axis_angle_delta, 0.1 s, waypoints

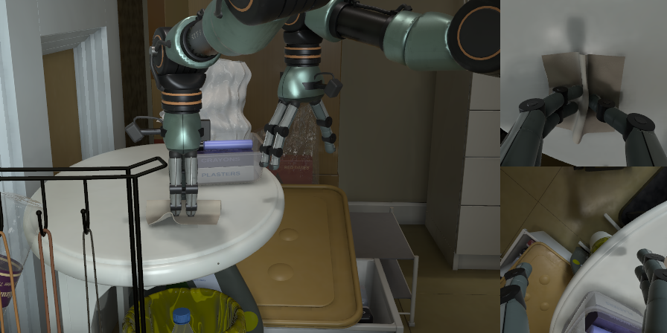R 559 -155 722, 0 0 -100, 0 100 0, 126, tips 0 -75 146, 12 74 147, -12 74 147. L 606 59 667, 1 2 -100, 83 -55 0, 7, tips 0 13 145, 12 -9 146, -12 -14 146. Camera -133 576 973, 72 -64 -27, -67 -75 0

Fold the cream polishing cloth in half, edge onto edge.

right position: 0.1 0.0 0.0
left position: -0.2 0.1 -0.4; rotation: -0.27 0.96 -0.08 0.9; gripper: 0.0; thumb: 0.0 -0.7 0.0; index: 0.0 0.8 0.0; middle: 0.0 0.7 0.0
